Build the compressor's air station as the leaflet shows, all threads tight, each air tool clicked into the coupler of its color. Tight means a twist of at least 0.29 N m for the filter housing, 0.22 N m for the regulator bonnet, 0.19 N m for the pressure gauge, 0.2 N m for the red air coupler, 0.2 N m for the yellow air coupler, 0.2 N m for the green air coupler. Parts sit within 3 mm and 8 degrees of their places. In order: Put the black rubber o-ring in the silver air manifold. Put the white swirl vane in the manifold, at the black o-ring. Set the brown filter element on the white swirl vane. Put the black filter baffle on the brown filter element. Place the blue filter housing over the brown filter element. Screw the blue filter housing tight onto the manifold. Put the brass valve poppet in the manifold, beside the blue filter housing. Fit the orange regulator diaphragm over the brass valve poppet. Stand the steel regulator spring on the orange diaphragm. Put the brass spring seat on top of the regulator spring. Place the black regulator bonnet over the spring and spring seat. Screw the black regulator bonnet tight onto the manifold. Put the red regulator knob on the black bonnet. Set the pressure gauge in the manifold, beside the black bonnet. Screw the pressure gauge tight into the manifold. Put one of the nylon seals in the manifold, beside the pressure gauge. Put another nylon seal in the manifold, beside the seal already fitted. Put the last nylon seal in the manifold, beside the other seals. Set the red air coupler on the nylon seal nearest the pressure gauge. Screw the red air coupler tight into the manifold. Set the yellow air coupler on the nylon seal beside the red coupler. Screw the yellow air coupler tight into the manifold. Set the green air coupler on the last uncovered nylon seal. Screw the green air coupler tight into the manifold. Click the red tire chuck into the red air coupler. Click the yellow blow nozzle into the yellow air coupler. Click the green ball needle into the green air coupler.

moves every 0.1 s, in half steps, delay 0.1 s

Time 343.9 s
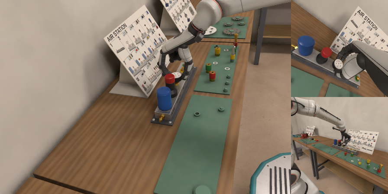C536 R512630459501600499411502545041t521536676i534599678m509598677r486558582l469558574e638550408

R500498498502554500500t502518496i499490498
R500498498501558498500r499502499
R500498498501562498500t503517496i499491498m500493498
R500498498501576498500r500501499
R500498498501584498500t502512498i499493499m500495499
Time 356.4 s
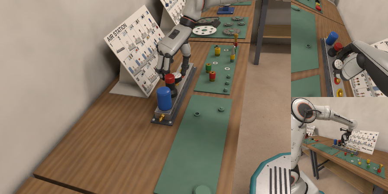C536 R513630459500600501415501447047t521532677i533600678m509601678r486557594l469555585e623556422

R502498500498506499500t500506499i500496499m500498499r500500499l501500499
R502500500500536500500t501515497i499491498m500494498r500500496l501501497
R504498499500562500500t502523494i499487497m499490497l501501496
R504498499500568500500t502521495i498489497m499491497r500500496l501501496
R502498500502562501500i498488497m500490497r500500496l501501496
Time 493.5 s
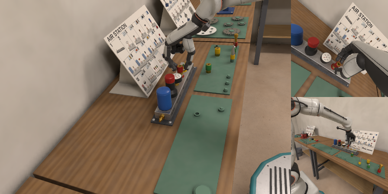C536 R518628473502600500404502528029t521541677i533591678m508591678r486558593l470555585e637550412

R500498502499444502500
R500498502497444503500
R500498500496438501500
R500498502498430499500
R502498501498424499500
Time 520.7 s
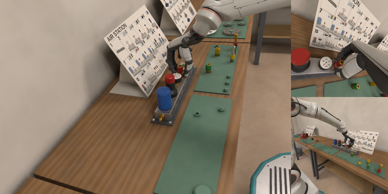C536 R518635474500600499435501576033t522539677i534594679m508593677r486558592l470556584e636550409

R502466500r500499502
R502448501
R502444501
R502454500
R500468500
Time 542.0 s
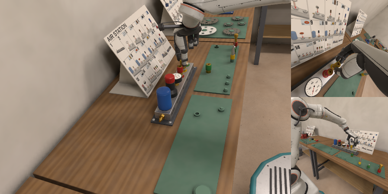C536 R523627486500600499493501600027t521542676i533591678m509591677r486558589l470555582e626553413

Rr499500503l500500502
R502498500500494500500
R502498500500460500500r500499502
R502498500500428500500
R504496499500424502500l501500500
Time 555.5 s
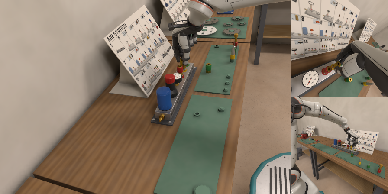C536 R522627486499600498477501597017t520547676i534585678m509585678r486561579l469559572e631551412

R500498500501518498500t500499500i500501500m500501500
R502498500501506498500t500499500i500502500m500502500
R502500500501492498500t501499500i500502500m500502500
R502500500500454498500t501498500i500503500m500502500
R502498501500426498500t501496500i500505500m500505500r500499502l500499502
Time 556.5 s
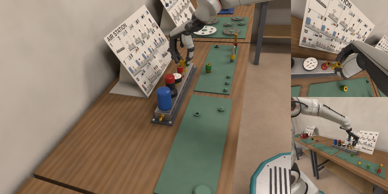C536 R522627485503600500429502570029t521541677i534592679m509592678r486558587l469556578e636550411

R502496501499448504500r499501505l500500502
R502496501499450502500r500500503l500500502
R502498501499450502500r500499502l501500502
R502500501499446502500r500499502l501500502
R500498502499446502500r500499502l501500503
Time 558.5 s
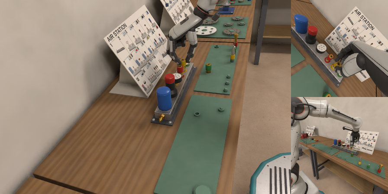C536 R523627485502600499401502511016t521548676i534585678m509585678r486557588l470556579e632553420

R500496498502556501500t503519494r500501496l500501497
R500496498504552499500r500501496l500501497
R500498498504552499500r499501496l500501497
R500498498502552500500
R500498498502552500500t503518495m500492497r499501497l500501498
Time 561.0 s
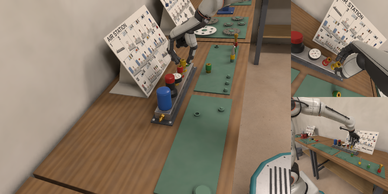C536 R522627485502600501408502539028t521542677i534591678m509591678r486557590l469557579e637550413

R502498501499448502500r500500503l500500502
R502498501498444500500l500500502
R502498500496438501500r500501502l501500502
R500500500496432501500
R500500502498446500500t500505500i500496500m500495500l501499502
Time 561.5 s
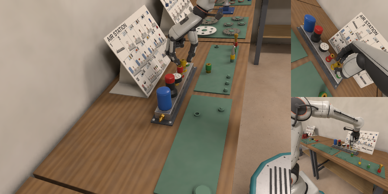C536 R523627485501600502401501484028t521542677i534592678m509591678r486557594l469557583e631553422

R502500500498472499500i500491500
R502498500498490499500t500505500i500496500m500495500
Rt500499500i500496500m500496500
R502498500498498500500t501506499i499499500m500498499r500500499
R501498498498496500500t502516495i498494498m499494497r500500496l500500497
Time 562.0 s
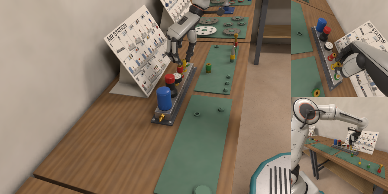C536 R523627485501600501406501465020t521545677i534585678m509586678r486557594l470556584e625557429

R502498500500514500500t502518495i498494498m499493497l501500496
R501498498500544500500t501515495m499494497r500500496l501501496
R501498498500564500500t501517495i499493498m500493497r500500496l501501496
R501496498500566502500t502519494i499492497m500492496r499500496
R501496498502558501500t502520494r499501496l500501497
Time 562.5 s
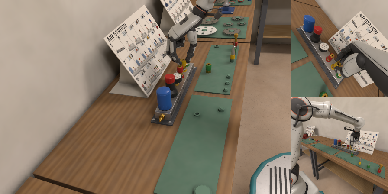C536 R523628485502600499400502498016t521548676i533585678m509585677r486557588l470557579e630554423

R501496498504556501500t502519494r500501496l500501497
R500496498504554499500r500501496l500501497
R501496498502554500500r500501496l500501497
R501498498502552500500
R501498498502550500500i498491497m500491496r500502498l500501498
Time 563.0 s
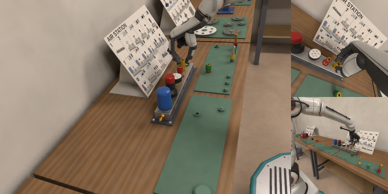C536 R523628485501600499412502548016t520548676i534585677m509586677r486558582l469559574e637551414

R500498498502552500500
R500498498504554499500t503519493r499502498
R501498498504556499500
R500498500502556500500
R500498500501568498500t503521493i498490497m499489496
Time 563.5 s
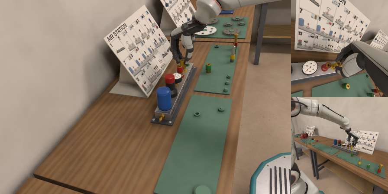C536 R522628485500600499446501584016t521548676i533585677m509586677r485561580l469559572e636550411

R500496500501580498500t502519494i499491497m499491496
R500496500501560498500t501508498i499496499m500496499
R500498500501528498500t500499500i500501500m501500500
R502498500500508498500m500501500
R502498500500504498500t500499500i500502500m500502500
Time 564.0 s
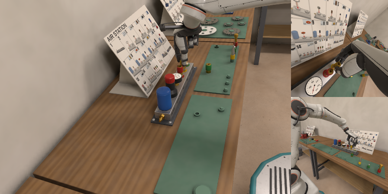C536 R522628486499600500491500600019t520546676i534586677m509587678r485561579l469559572e627553413

Rt500498500i500502500m500502500
Ri500502500m500502500
Ri500502500
Rt501499500m500501500r500499502l500499502
Rt501498500i500502500m500501500r500499505l501498505
Rm500501500r500498505l502496506
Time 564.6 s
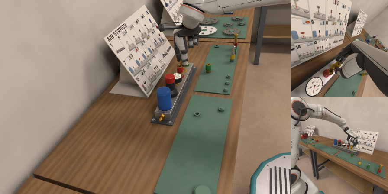C536 R522628486500600499492501600024t520544676i534589677m509590678r485560580l469559573e626553413

R502498501m500501500r500498509l501498507
Rm500501500
Rr500499506l500500505
Rt500499500r500500503
Rr500500503
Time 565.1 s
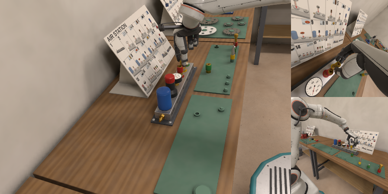C536 R522628486500600499492501600027t521543676i534591678m509591678r486557591l469556582e626553413

Rl501500501
R502500500500486500500
R504500499500450500500
R504496501500424500500
R504494501500426502500
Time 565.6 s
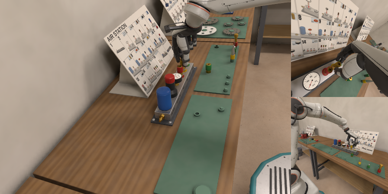C536 R522628486502600499468501595028t521542676i534591678m509591678r486557594l470556584e629552412

R502496500499438502500
R502498500499444502500
R502498501499446502500
R502496501499448504500
R502496501499448504500
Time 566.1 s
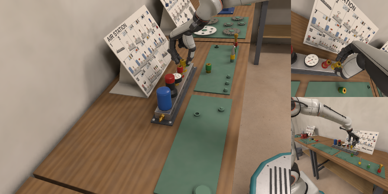C536 R522628485503600500422502562028t521542676i534591678m509591678r486557594l470556584e637550412

R502496501499448502500
R502496501499448502500
R502498501499448502500
R502498501499446502500
R502498501498442500500
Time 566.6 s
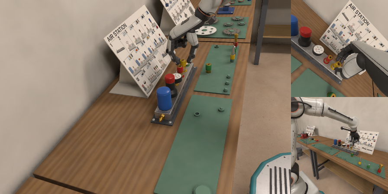C536 R523627485502600501402501518028t521542676i534591678m509591678r486557594l470556584e635551416

R500498502498436500500
R500500500498432500500m500499500
R500500500496450501500t501503500i500497500m500496500
R500500502496476499500
R502498500498492499500i500497500m500495500
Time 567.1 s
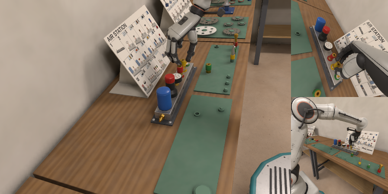C536 R523628485500600502406501467025t521543676i534589678m509589678r486557594l470556584e626556428

Rt500502500i500497500m500495500
R502498500498498500500t500502500i500496500m500500501
R502500500t500502501m500501500
R502500500500520500500t500501500i499500500m500497499
R501500498500550500500t501509498i499496499m500492497r500500497l500500498
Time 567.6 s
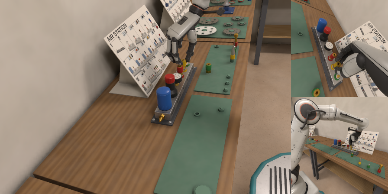C536 R523628485501600500406501466020t521545677i534586678m509587678r486557594l470556584e625557429

R503498497502566500500t502516495i498493498m499489496r500500496l501500496
R503498497502564501500t503520493i499491496m499489495r500500496
R501496498502558501500t503520493i498490496m499488495r500500496l501501496
R501496498502556501500t503520493i498489496m500488495r500500496l501501496
R501496498502554501500t502521493i498488497m500487495r500501496
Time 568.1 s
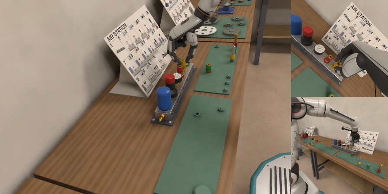C536 R523628485502600499402502521016t521548676i533585677m509584677r486557588l470556579e634552418

R501496498502554500500t502523493r500501496l500501497
R501496498502552500500m499487495r500501496l500501497
R501498496504552499500t502521493i498489496m499488495r500501496l500501497
R501498496504552499500t502519494i498490497r500501496l500501497
R501498498502552500500t502517495i498491497m499490496r499501497
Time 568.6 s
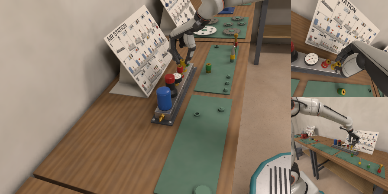C536 R522628486501600499425501566015t521548676i534585678m509584678r486558582l470558574e637550412

R501498498502554500500t502516495i498492497r499502498l500501499
R501498498501560498500t502515495
R500498498501574498500m500491496r500502499
R500498500501578498500t501511497i499493498m500493497
R500496500501552498500t500504499i500498499m500498499r500500499
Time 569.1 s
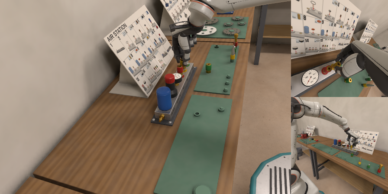C536 R522628486500600499475501597016t521547676i534585678m509584678r486560580l469559572e632551412

R502498500500522498500t499500500i500501500m500501500r500499500
R502498500500506498500t500499500i500502500m500501500
R502498500500498498500t500499500i500502500m500502500
R502498500500464498500t501498500i500502500m500502500
R502498500500428500500t501497500i500504500m500504500
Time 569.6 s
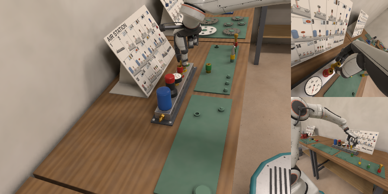C536 R522628486501600499487501599021t521545676i534588678m509587678r486560580l469559572e626553413

R504496501500422502500i500503500
R504496501500434502500t500499500m500503500r500499502l500499501
R502496500499442502500t500499500r500498506l501498505
R502496500499446504500r500499505l500498504
R504498501499448504500r500499509l501498508
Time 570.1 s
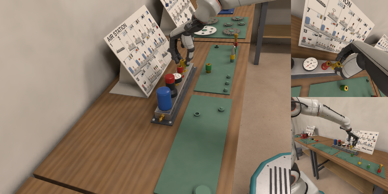C536 R522628485503600500430502572027t521542676i534591678m509591678r486558584l469557576e636550411

R504496501499450502500
R502496501499450502500r500499506l501499505
R500496502499448502500r500500503l500500503
R500498502499448502500r500500502
R502500501499448502500
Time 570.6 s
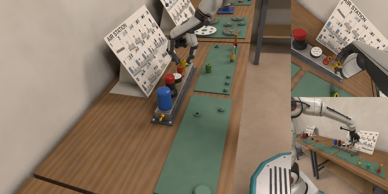C536 R523628485502600501405502530028t521542676i534591678m509591678r486557593l469556584e636551415

R502500501499446502500r500500501l501500501
R502498500496438501500
R500498500496430499500
R500498502498442500500t500504500i500496500m500494499
R502500501498468500500
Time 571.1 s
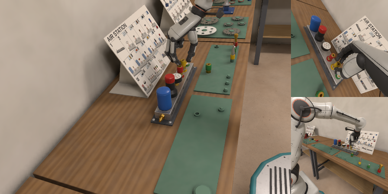C536 R523628485501600502404501474028t521542676i534591678m509591678r486557594l470556585e628555425

Ri500496500m500495500
R501498498498498499500t500503500i500496500m500500501
R501498498498498500500t500503500i500496500
R501500498498496500500t500502500i499499500m500497499
R502500500500510500500t501512497i499496499m500492497r500500497l500500497
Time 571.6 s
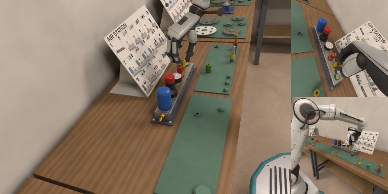C536 R523627485500600501407501464019t521546677i534586678m509587679r486557594l470556585e625557429

R502500500500542500500t502516495i498494497m500491496r500500496l501500496
R503498497500564500500t502517494i499493497m499491496r500500496
R501496498500566500500t502519494i498491497m499489496r500500496l501501496
R501496498502560501500t502520494i498489497m499488496r500500496
R501496498504558501500t502521493r500500496l501501497
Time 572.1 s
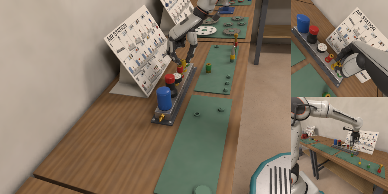C536 R523628485502600499400502508016t521548676i533585677m508585678r486557588l470556579e631553421

R501496498502554501500r499501496l500501497
R501498498502554500500t502519494i499491497m500490495r499501496l500501497
R501498498502552500500t502518495m500490496r500501496l500501497
R501498498502552500500t501517495i499492498r500501497l500501497
R501498498502552500500m500491496
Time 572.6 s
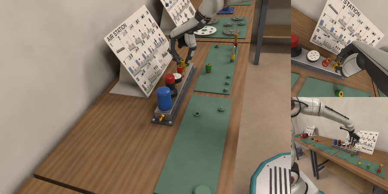C536 R522628485501600499417501556016t521548676i534584678m509585678r486558582l470558574e637550413

R501498498502552500500t502516495i498493498r499502498l500501498
R501498498501554498500t502515496l500501499
R501498498501558498500t502514496m499491497r499502499
R500498498501568498500r500502499
R500498500501578498500t501512497i499494498m500492497
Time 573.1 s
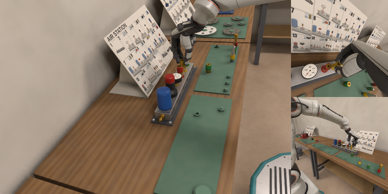C536 R522628486500600499456501590016t521548676i534585678m509585678r485560580l469560572e635551411

R500498500501562498500t500505498i499497499m500497498r500500499
R502498500501528498500t500501500i500501500m500501500r500499500
R502498500501510498500t500499500m500501500
Ri500502500m500502500
R502500500500476498500t500498500i500502500m500502500
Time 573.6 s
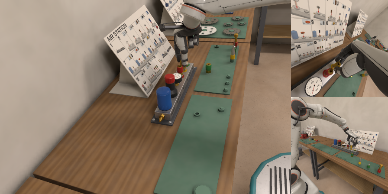C536 R522628486500600500492500600020t521546677i534586678m509587678r486560580l469560572e626553413

R502500500500436498500t501497500i500504500m500504500
R504496501500422500500t501496500i500504500m500505500r500500505l501498505
R504494501499430502500m500503500r500498505l500498504
R504496501499440502500t500499500r500498510l501497508
R504496501500442502500l500499505
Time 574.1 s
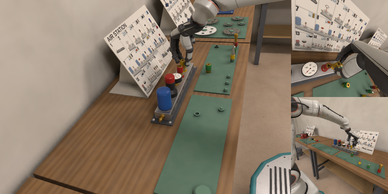C536 R522628485502600499441502581029t521541677i534591678m509592678r486558584l469557576e635551411

R502498501499446504500r500499506l500500504
R502496501499448504500r500500503l500500502
R502496501499450502500r500500503l501500502
R502496500499450502500l501500502
R502498501499448502500l501500502
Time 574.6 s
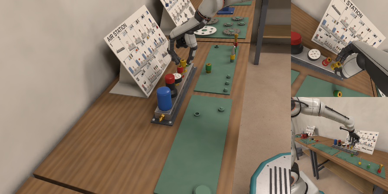C536 R523628485502600501410502543029t521541677i534591678m509592678r486557593l469556583e637550413

R502498501499446502500l500499501
R500498502499446502500l500499501
R500498500498440500500
R502498500498432500500
R502498501496434501500t500503500i500496500m500496500
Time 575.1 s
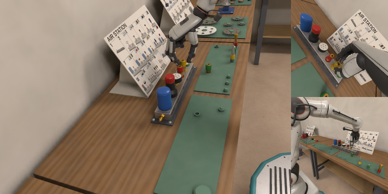C536 R523628485501600502400502490029t521541677i534591678m509592678r486557594l469555584e631553421

R500500502496460501500t500505500i500495500m500494500
R500500502498486499500t500505500i500494500m500494500
R501498498498496499500t500504500i500495500m500495499
Rt500504499i499497499
R502498500498498500500t501514496i498494498m500494497r500500496l501501497
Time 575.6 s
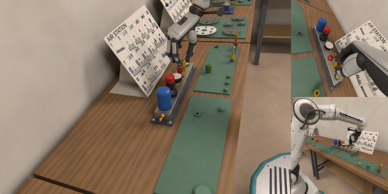C536 R523628485501600501406501465019t521545677i534585679m509586678r486557594l469555584e625557429

R504498499500496500500t502521493i498491496m500491495l501501496
Rt502518494m500492496r500500496
Rt502518495i499490497m500491497r500500496l501501497
Rm500490496r500500496l501501497
Rt502519494i498489497r500500496l501501497
